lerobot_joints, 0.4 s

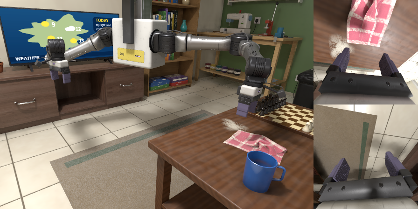R joints 53 41 -50 121 73 -115 67, 438 -200 129, 0 0 -100, 0 -100 0, 94. L joints 80 109 -90 91 96 -76 61, 258 725 126, 9 -3 -100, 98 -16 9, 78. Torso joints 66. Camera 1085 820 437, -79 -49 -37, -54 84 4
{"right_j1.pos": 53.5, "right_j2.pos": 41.0, "right_j3.pos": -49.5, "right_j4.pos": 121.1, "right_j5.pos": 72.7, "right_j6.pos": -115.1, "right_j7.pos": 66.5, "right_grip.pos": 100, "left_j1.pos": 79.9, "left_j2.pos": 109.2, "left_j3.pos": -89.9, "left_j4.pos": 91.0, "left_j5.pos": 96.2, "left_j6.pos": -76.4, "left_j7.pos": 61.4, "left_grip.pos": 83, "t1.pos": 65.7}

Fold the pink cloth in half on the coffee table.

{"right_j1.pos": 53.5, "right_j2.pos": 41.0, "right_j3.pos": -49.5, "right_j4.pos": 121.1, "right_j5.pos": 72.7, "right_j6.pos": -115.1, "right_j7.pos": 66.5, "right_grip.pos": 100, "left_j1.pos": 84.7, "left_j2.pos": 110.7, "left_j3.pos": -96.4, "left_j4.pos": 83.0, "left_j5.pos": 107.1, "left_j6.pos": -67.0, "left_j7.pos": 44.6, "left_grip.pos": 62, "t1.pos": 65.7}
